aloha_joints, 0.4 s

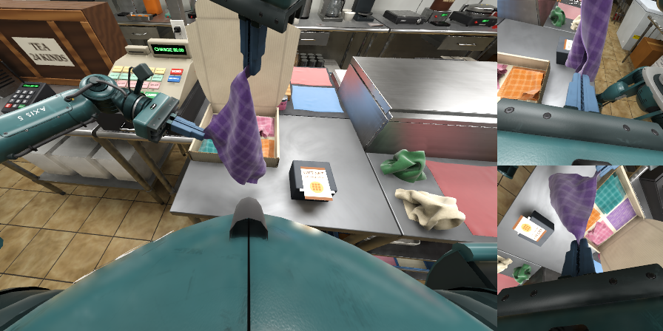R joints 120 16 -80 96 -74 101 -61, 404 -5 385, 27 2 -96, 57 80 17, 2. L joints 70 62 -72 106 -37 61 -73, 409 117 230, -15 -91 -39, -99 16 -1, 2. Torso joints 436. Base. Head 0 52. Camera 105 0 497, 62 0 -79, 0 -100 0
[1.214, 1.079, -1.250, 1.848, -0.651, 1.069, -1.279, 0.02, 2.093, 0.283, -1.400, 1.675, -1.299, 1.761, -1.059, 0.02, 0.436, 0.000, 0.000, 0.000, 0.001, 0.908]

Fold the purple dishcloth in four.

[1.297, 1.124, -1.260, 1.890, -0.735, 1.116, -1.163, 0.00, 2.104, 0.267, -1.422, 1.662, -1.248, 1.775, -0.804, 0.00, 0.436, 0.000, 0.000, 0.000, -0.002, 0.906]
